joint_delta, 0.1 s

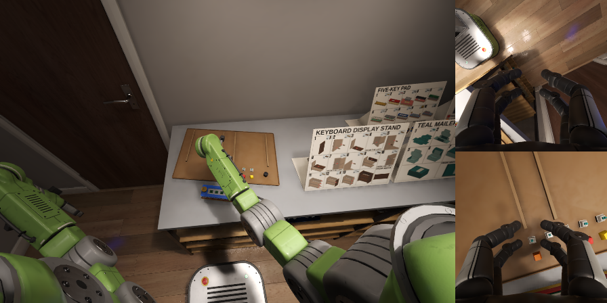R joints -27 8 42 50 129 103 -70, 604 -21 55, 37 -18 -91, -44 -90 0, 30, tips 18 -23 147, 18 23 147, -18 24 147, -18 -24 147. L joints 50 -8 72 49 120 148 -53, 363 535 138, 0 0 -100, 54 84 0, 31, tips 18 23 147, 18 -23 147, -18 -24 146, -18 23 146. Torso joints 728. Base. Head -6 52. Camera 108 -5 768, 61 -6 -79, -10 -100 0

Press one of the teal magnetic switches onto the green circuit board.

R500510470522498504498499i500500500m500500500r500500500 L500484536462533459533501t501500500i500500500m500500500r500500500 T503 B500500500 E500500
